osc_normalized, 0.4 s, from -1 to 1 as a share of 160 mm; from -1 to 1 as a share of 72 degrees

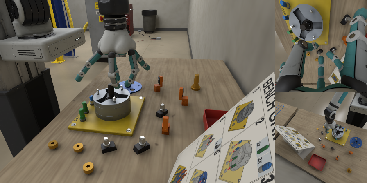R 465 -204 166, 0 -1 -100, 57 -82 1, 36, tips 0 -26 146, 109 -35 132, 15 21 146, -15 21 147, -113 -36 129. Base. Camera 626 -697 392, -19 87 -46, 98 20 -4

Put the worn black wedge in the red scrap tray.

[-0.314, 0.356, -0.116, -0.001, -0.007, -0.220, 0.55, 0.000, 0.000, 0.000, 0.000, 0.000, 0.003, 0.000, 0.000, 0.000, 0.000, 0.000, 0.000, 0.000, 0.000, 0.000, 0.000, 0.000, 0.000]
